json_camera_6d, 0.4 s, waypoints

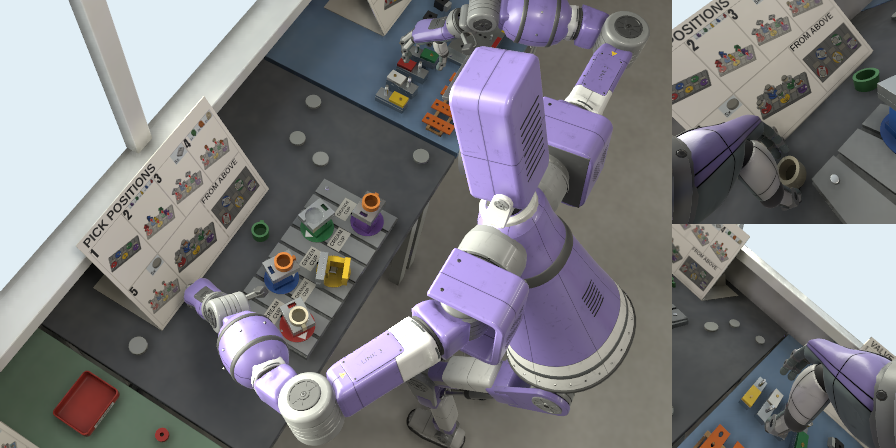R 206 -384 1826, -2 46 89, -93 -33 15, 63, tips 15 8 125, 23 86 125, 6 86 126, -10 40 66. L -271 182 1692, -2 46 89, 70 64 -31, 53, tips 16 -13 124, 24 -81 126, 6 -81 125, -10 -40 66. Base. Camera 1623, 2 -46 -89
{"right": {"position": [0.206, -0.384, 1.826], "rotation": [-0.362, 0.823, -0.438, -0.932, -0.331, 0.146], "gripper": 0.063, "thumb": [0.015, 0.008, 0.125], "index": [0.023, 0.086, 0.125], "middle": [0.006, 0.086, 0.126], "ring": [-0.010, 0.040, 0.066]}, "left": {"position": [-0.271, 0.182, 1.692], "rotation": [0.712, -0.615, 0.337, 0.701, 0.641, -0.312], "gripper": 0.053, "thumb": [0.016, -0.013, 0.124], "index": [0.024, -0.081, 0.126], "middle": [0.006, -0.081, 0.125], "ring": [-0.010, -0.040, 0.066]}, "base": [0.000, 0.000, 0.000]}

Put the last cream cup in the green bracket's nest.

{"right": {"position": [0.206, -0.384, 1.826], "rotation": [-0.362, 0.823, -0.438, -0.932, -0.331, 0.146], "gripper": 0.063, "thumb": [0.015, 0.008, 0.125], "index": [0.023, 0.086, 0.125], "middle": [0.006, 0.087, 0.126], "ring": [-0.010, 0.040, 0.066]}, "left": {"position": [-0.270, 0.183, 1.694], "rotation": [0.712, -0.616, 0.338, 0.702, 0.641, -0.312], "gripper": 0.043, "thumb": [0.015, -0.018, 0.124], "index": [0.023, -0.076, 0.126], "middle": [0.006, -0.076, 0.125], "ring": [-0.010, -0.040, 0.066]}, "base": [0.000, 0.000, 0.000]}
